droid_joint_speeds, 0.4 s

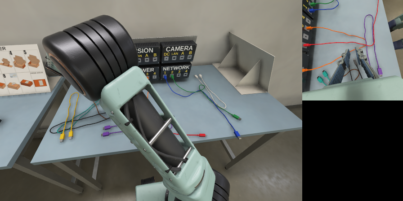R joints -53 34 -13 84 -22 83 128, 454 221 114, 8 -57 -82, -99 -15 1, 23. Torso joints 269. Base. Head -8 45. Camera 0 124 558, 70 -10 -71, -14 -99 0

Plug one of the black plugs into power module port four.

[0.00, 0.00, 0.00, 0.01, 0.00, 0.00, 0.00, 0.83, 0.000, 0.049, 0.146, -0.001, 0.00, 0.00]
